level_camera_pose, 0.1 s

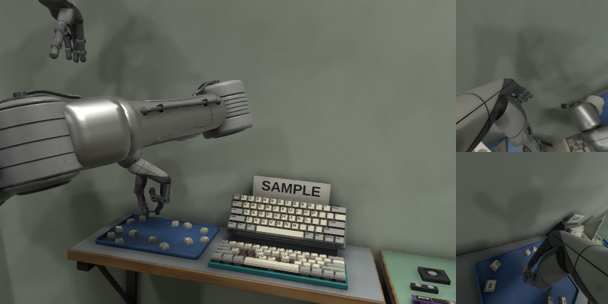R -179 351 1064, 0 100 0, 93 0 36, 4, tips 16 35 134, 17 63 136, 7 47 76, -11 44 67. L -376 -34 1003, 0 100 0, -5 0 -100, 104, tips 9 10 133, 25 -112 135, 6 -113 135, -11 -113 131. Base. Camera 407, 1 17 99, 100 -6 0
R455588516500600500593500536004t500500500i500500500m500500500r500500500 L406491501500600500495500400104t500500500i500500500m500500500r500500500 B500500500

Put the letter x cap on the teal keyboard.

R465586509500600500580500559000t500503500i500497499
